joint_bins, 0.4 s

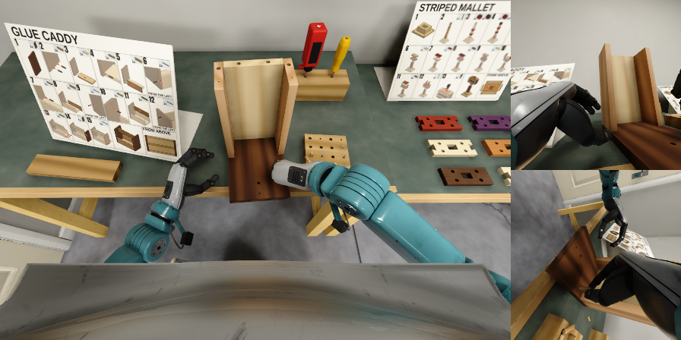R joints 9 30 -41 132 13 -61 -39, 390 -82 876, 63 -11 -77, 17 99 0, 0, tips 16 36 125, 16 55 126, 6 44 68. L joints -16 24 -23 107 24 17 25, 400 114 862, 60 -67 -43, -71 -21 -67, 44, tips 15 -18 124, 21 -76 126, 4 -77 125. Torso joints 329. Base. Head 0 62. Camera 125 0 1365, 47 0 -88, 0 -100 0

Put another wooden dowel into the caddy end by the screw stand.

126 98 109 116 97 120 129 0 128 128 128 128 128 128 128 128 128 128 128 128 128 128 128 128 118 128 128 128 128 128 128 128 128 128 128 128 128 128 128 128
